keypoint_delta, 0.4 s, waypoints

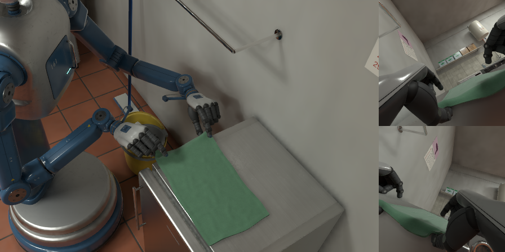R -58 1300 994, 73 56 -40, 36 -81 -47, 38, tips 21 25 177, 21 107 178, 9 61 106, -14 57 94, -30 56 85. L 124 1304 1102, 27 55 -79, -30 83 47, 37, tips 22 -26 176, 21 -108 178, 9 -62 105, -14 -57 94, -30 -55 85. Camera 2176, 3 75 66, 100 -4 0

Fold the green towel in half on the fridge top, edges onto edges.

R495488501501497498498504502t500500500i500500500m500500500r500500499l500500500 L498487503499503502502496498t500500500i500500500m500500500r500500500l500500500
